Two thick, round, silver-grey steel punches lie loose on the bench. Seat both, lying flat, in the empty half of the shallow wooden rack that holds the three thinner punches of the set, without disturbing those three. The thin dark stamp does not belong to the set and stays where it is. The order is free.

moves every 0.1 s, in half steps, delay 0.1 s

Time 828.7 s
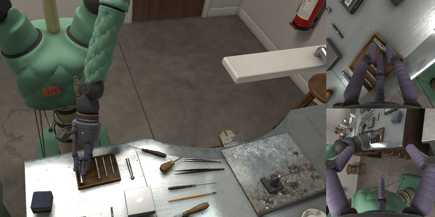C547 R388658406575549456438529427102e344564492 L462705378495577436401503512023e481595476

L554448530501502482500
L577462543505500478500
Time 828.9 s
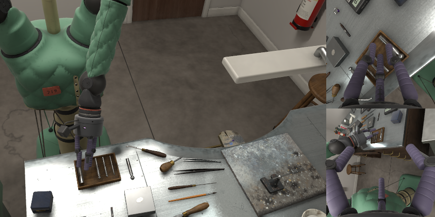C547 R388658406575549456438529427102e344564492 L465701379497577436401507512023e482593477

L595476552510498477500
L599484556512498477500
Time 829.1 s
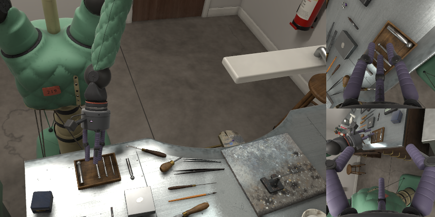C547 R388658406575549456438529427102e344564492 L472698383503578437402513512027e485588479

L591488554512498477500
L577492547511498481500
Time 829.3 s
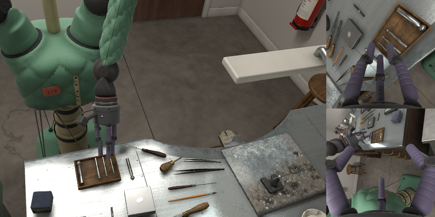C547 R388658406575549456438529427102e344564492 L481696388509580440403520513027e488584482

L558492536509498485500
L542496525507498488500
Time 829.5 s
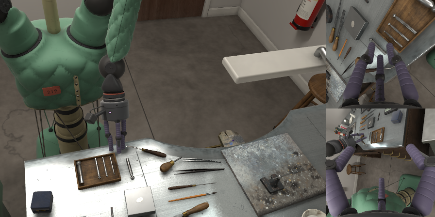C547 R388658406575549456438529427102e344564492 L489695392515581443404526513027e491581484

L523496516
hold
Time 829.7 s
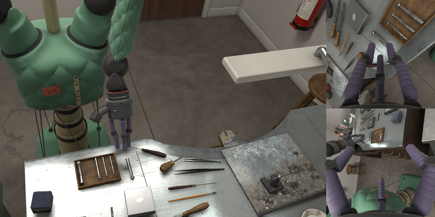C547 R388658406575549456438529427102e344564492 L491695394516581444405528513027e492580485

hold
L500498502
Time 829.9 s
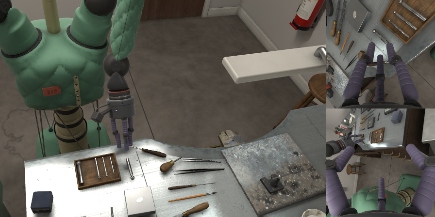C547 R388658406575549456438529427102e344564492 L492695394517581444405529513027e492580485

hold
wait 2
L505508492500498500500
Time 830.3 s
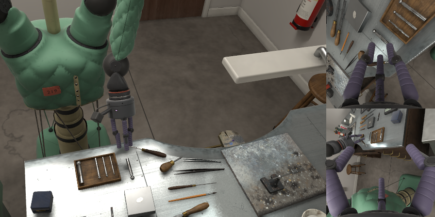C547 R388658406575549456438529427102e344564492 L492695394517581444405529513027e492580485

L511520481
L520538465500498500500
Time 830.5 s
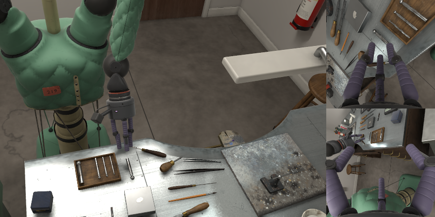C547 R388658406575549456438529427102e344564492 L492696393517581445405529512027e492581484

L525550458498498500500
L520554463
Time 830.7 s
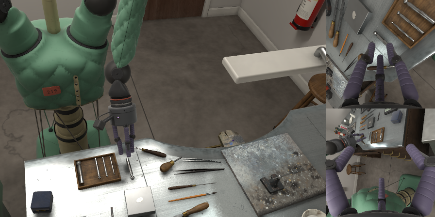C547 R388658406575549456438529427102e344564492 L494700389518582445405529512027e493583481

L514552475500498500500
L507540486
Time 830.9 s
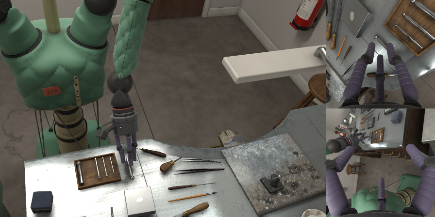C547 R388658406575549456438529427102e344564492 L496707385518581445405529511027e494590475

L502526494
L502512498
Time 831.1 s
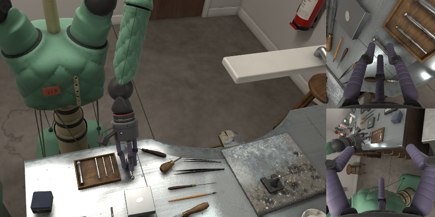C547 R388658406575549456438529427102e344564492 L497710384518582445405529511027e494592473

hold
hold
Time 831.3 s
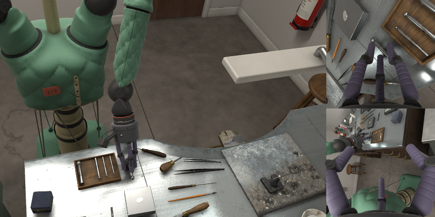C547 R388658406575549456438529427102e344564492 L497711384518582445405529511027e494593473

L500498502500500500482
hold
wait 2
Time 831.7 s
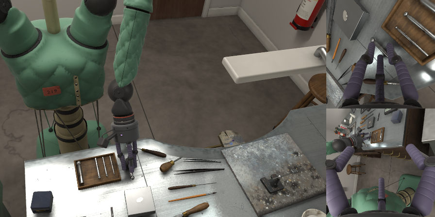C547 R388658406575549456438529427102e344564492 L497711384518582445405529511027e494593473

hold
hold
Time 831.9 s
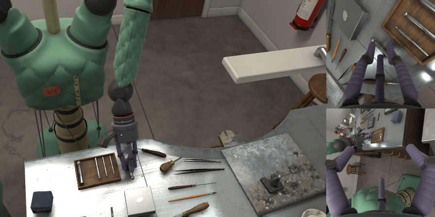C547 R388658406575549456438529427102e344564492 L497711384518582445405529511022e494593473

hold
hold
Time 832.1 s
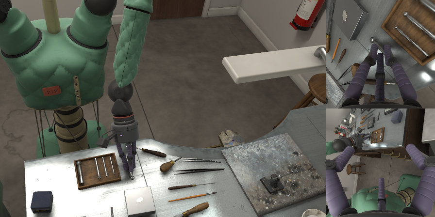C547 R388658406575549456438529427102e344564492 L497711384518582445405529511015e494593473

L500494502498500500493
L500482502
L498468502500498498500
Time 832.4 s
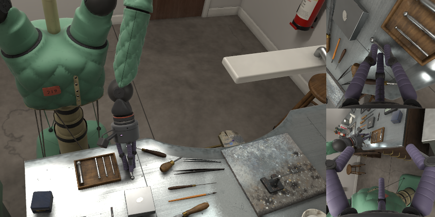C547 R388658406575549456438529427102e344564492 L497711384518582445405529511015e494593473

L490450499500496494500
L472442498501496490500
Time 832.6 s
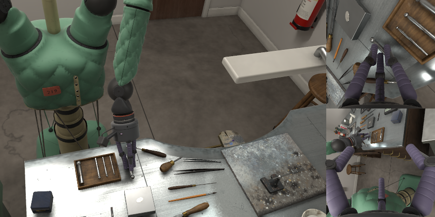C547 R388658406575549456438529427102e344564492 L497709384519581445405529510015e494592474

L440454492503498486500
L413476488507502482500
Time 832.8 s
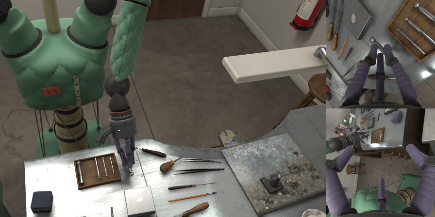C547 R388658406575549456438529427102e344564492 L494702384523581445406533509017e490587474

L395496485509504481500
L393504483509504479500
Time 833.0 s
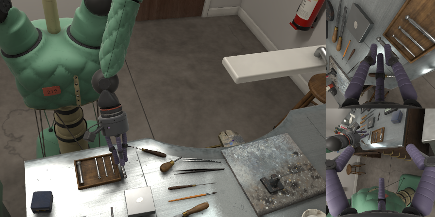C547 R388658406575549456438529427102e344564492 L488701383526581447407536510017e487587472

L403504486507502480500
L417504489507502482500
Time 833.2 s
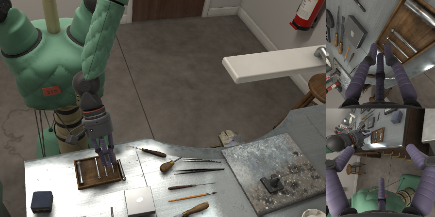C547 R388658406575549456438529427102e344564492 L478701381531580449410542512017e480587467

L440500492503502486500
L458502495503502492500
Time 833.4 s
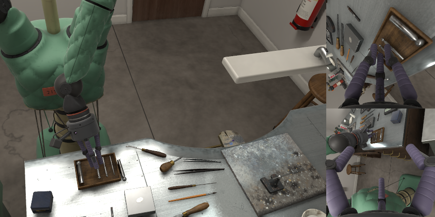C547 R388658406575549456438529427102e344564492 L470702380535580451413547514017e474588463

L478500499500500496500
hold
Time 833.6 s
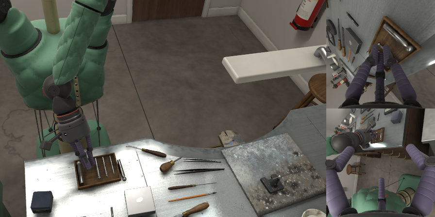C547 R388658406575549456438529427102e344564492 L465702379538579451415550515007e470589461

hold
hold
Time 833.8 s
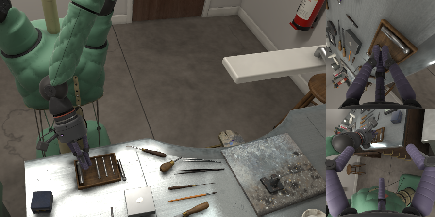C547 R388658406575549456438529427102e344564492 L464703379538579451415551514007e469590460

L508496503504496502500
L516496503508490505515
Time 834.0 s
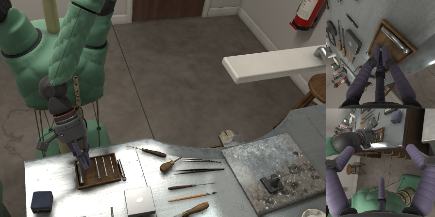C547 R388658406575549456438529427102e344564492 L464703379538579451415551514007e469590460

L526496504513484509500
L532496506517478513538
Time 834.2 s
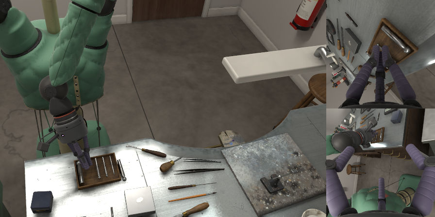C547 R388658406575549456438529427102e344564492 L465703379539580454414549513007e469590460

L536496506521474519500
L538496506521472523540
